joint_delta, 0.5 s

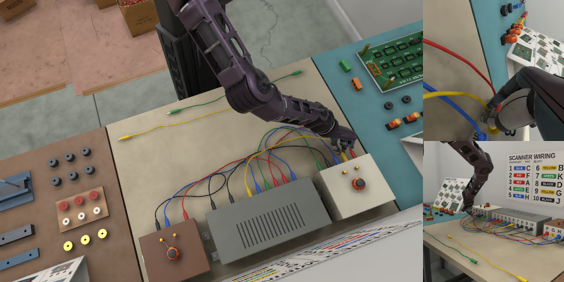R joints 65 15 -118 63 -2 -25 51, 601 -29 39, 55 -27 -79, 44 90 -1, 0, tips 14 31 105, 14 45 106, 5 38 53, -8 36 48, -18 35 43. Torso joints 792. Base. Camera 544 -514 965, -28 23 -93, 72 69 -5

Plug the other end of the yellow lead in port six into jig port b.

R499492502457504532498500t500512496i502487495m500500499r499500499l500500500 B500500500
